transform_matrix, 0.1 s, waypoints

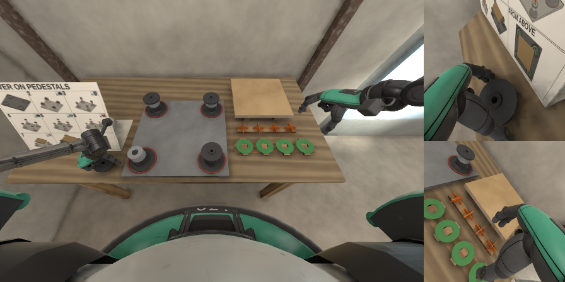R 401 -337 217, 1 1 -100, 91 42 1, 84, tips 15 -3 124, 24 96 125, 6 96 125, -10 40 66, -22 39 59. L 340 467 5, 0 0 -100, 0 -100 0, 96, tips 15 12 123, 24 -106 124, 6 -107 125, -10 -40 66, -21 -39 59. Base. Head 0 55. Camera 97 0 576, 52 0 -85, 0 -100 0
right matrix: -0.416 0.909 0.005 0.401 0.909 0.416 0.007 -0.337 0.004 0.008 -1.000 0.217; gripper: 0.084; thumb: 0.015 -0.003 0.124; index: 0.024 0.096 0.125; middle: 0.006 0.096 0.125; ring: -0.010 0.040 0.066; little: -0.022 0.039 0.059
left matrix: 1.000 0.002 -0.003 0.340 0.001 -1.000 -0.003 0.467 -0.003 0.003 -1.000 0.005; gripper: 0.096; thumb: 0.015 0.012 0.123; index: 0.024 -0.106 0.124; middle: 0.006 -0.107 0.125; ring: -0.010 -0.040 0.066; little: -0.021 -0.039 0.059
base: 0.000 0.000 0.000
head: 0.000 0.959

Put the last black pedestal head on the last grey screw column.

right matrix: -0.416 0.909 0.005 0.402 0.909 0.416 0.007 -0.337 0.004 0.008 -1.000 0.217; middle: 0.006 0.097 0.125; ring: -0.010 0.041 0.065; little: -0.021 0.039 0.059
left matrix: 1.000 -0.007 -0.001 0.340 -0.007 -1.000 -0.002 0.467 -0.001 0.002 -1.000 0.005; thumb: 0.015 0.007 0.124; index: 0.024 -0.101 0.124; middle: 0.006 -0.104 0.125
head: 0.003 0.959
